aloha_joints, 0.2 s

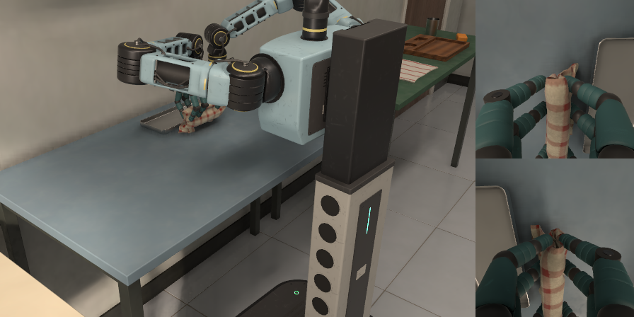R joints 118 17 -124 97 -64 65 62, 456 -50 75, 0 0 -100, -100 -6 0, 6, tips 18 -10 131, 19 12 131, -19 13 131, -19 -17 131. L joints 97 30 -99 102 -85 83 74, 448 75 73, 0 0 -100, 100 6 0, 15, tips 19 14 131, 19 -16 131, -19 -13 130, -19 19 130. Torso joints 653. Base. Camera -708 1061 715, 61 -64 -47, -72 -70 0
[1.695, 0.530, -1.732, 1.781, -1.487, 1.455, 1.295, 0.13, 0.019, 0.014, 0.131, 0.019, -0.016, 0.131, -0.019, -0.013, 0.130, -0.019, 0.019, 0.130, 2.061, 0.299, -2.160, 1.689, -1.112, 1.135, 1.084, 0.06, 0.018, -0.010, 0.131, 0.019, 0.012, 0.131, -0.019, 0.013, 0.131, -0.019, -0.017, 0.131, 0.653, 0.000, 0.000, 0.000]

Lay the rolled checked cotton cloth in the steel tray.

[1.666, 0.479, -1.739, 1.645, -1.496, 1.443, 1.213, 0.00, 0.019, 0.012, 0.130, 0.019, -0.013, 0.129, -0.019, -0.012, 0.130, -0.019, 0.017, 0.130, 1.998, 0.264, -2.162, 1.555, -1.111, 1.150, 1.005, 0.05, 0.018, -0.010, 0.130, 0.019, 0.012, 0.131, -0.019, 0.012, 0.131, -0.019, -0.016, 0.131, 0.653, 0.000, 0.000, 0.000]
